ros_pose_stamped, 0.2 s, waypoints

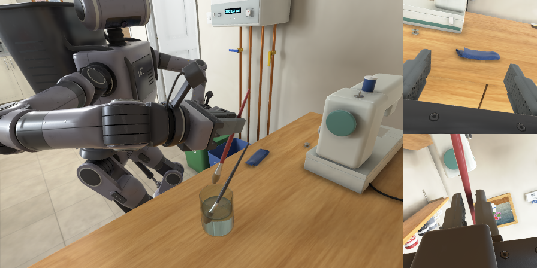R 490 -498 1038, 70 65 -29, -63 76 16, 17. L 474 -42 825, 71 -70 -7, -70 -71 -1, 94. Camera 485 -908 1227, -13 88 -46, 99 10 -7
right_pose: {position: {x: 0.4896, y: -0.4984, z: 1.0382}, orientation: {x: -0.230, y: 0.771, z: 0.261, w: 0.533}}
right_gripper: {position: 0.0167}
left_pose: {position: {x: 0.4742, y: -0.0423, z: 0.8250}, orientation: {x: 0.674, y: -0.280, z: 0.633, w: 0.257}}
left_gripper: {position: 0.0940}

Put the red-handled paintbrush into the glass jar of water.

right_pose: {position: {x: 0.4882, y: -0.4951, z: 1.0322}, orientation: {x: -0.244, y: 0.764, z: 0.253, w: 0.542}}
right_gripper: {position: 0.0000}
left_pose: {position: {x: 0.4742, y: -0.0422, z: 0.8249}, orientation: {x: 0.674, y: -0.280, z: 0.633, w: 0.257}}
